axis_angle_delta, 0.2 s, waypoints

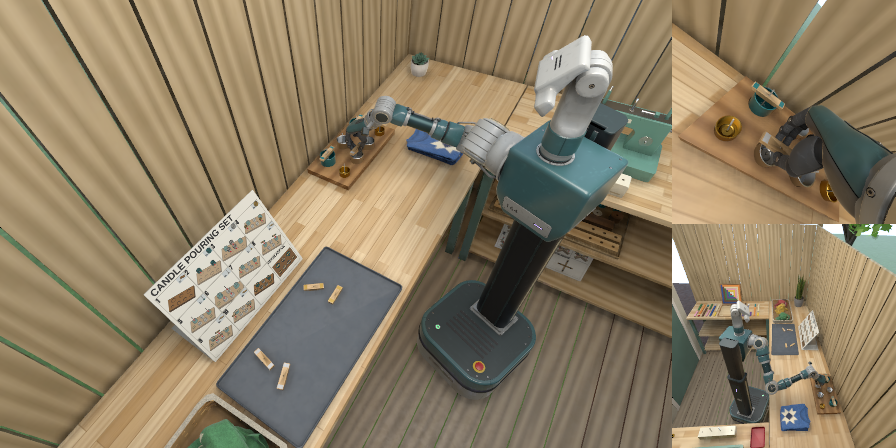R 82 -677 92, 1 2 -100, 35 -94 -1, 15, tips 15 32 124, 24 62 125, 7 62 125, -10 41 61, -21 40 55. Base. Camera 835 264 1187, -34 -51 -79, -78 62 -6

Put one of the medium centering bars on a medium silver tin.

position: -0.1 0.0 -1.9; rotation: 0.26 -0.97 0.00 5.0; gripper: 0.0; thumb: 0.1 0.5 -0.1; index: 0.0 -0.3 -0.1; middle: 0.0 -0.3 -0.1; ring: 0.0 0.0 0.1; little: 0.0 0.0 0.0
base: 0.0 0.0 0.0
